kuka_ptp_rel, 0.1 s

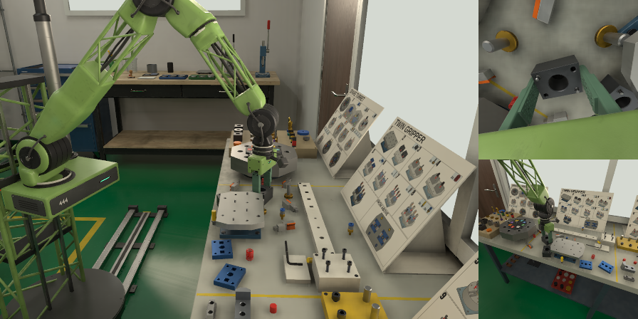R joints -10 40 105 0 35 17, 827 135 22, 0 0 -100, -13 -99 0, 66. Torso joints 580. Camera 1154 -875 535, -35 87 -35, 93 37 0

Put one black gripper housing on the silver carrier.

GRIP(57.0)
